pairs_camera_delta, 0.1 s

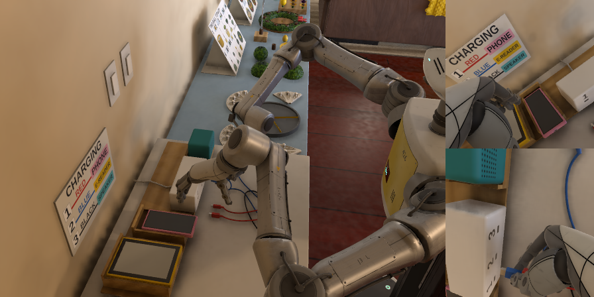R -12 94 1355, -62 61 -50, 3 65 76, 0, tips 19 51 132, 19 70 136, 7 49 67, -11 46 61. L -43 125 1106, 2 77 64, 98 12 -16, 104, tips 9 10 133, 25 -112 135, 7 -113 135, -11 -113 131. Base. Camera 1805, 2 -78 -63

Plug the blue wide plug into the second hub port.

R: position x=-7 y=+16 z=+14 rotation rx=-1.9 ry=-1.3 rz=+0.0 thumb thumb_x=+9 thumb_y=+23 thumb_z=-12 index index_x=+2 index_y=-27 index_z=-10 middle middle_x=+0 middle_y=+0 middle_z=+0 ring ring_x=+0 ring_y=+0 ring_z=+0 | L: position x=+0 y=+0 z=+0
